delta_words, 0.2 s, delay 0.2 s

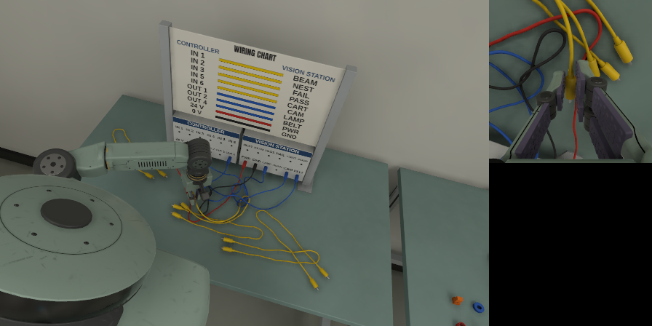R -56 982 693, -5 99 11, -90 0 -43, 12. Base. Camera 1041, 9 75 66, 99 -12 0

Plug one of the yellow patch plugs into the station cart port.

R up 21 away 1 close 12 B500500500
